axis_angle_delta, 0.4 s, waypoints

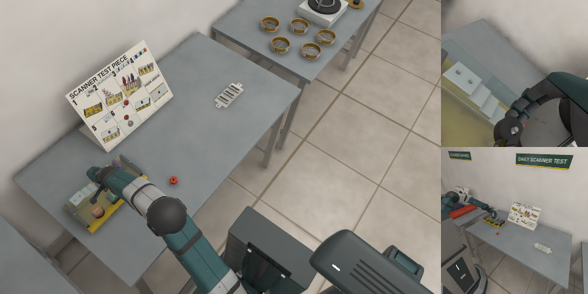R -1 -662 83, -2 -1 -100, -9 -100 1, 29, tips 15 24 124, 21 67 125, 4 70 125. Base. Camera 219 10 1301, -45 -29 -85, -60 80 5

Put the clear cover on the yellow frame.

position: 0.0 0.0 -0.1; gripper: 1.4; thumb: 0.2 2.5 -0.8; index: 0.0 -1.6 -0.5; middle: 0.0 -1.0 -0.3
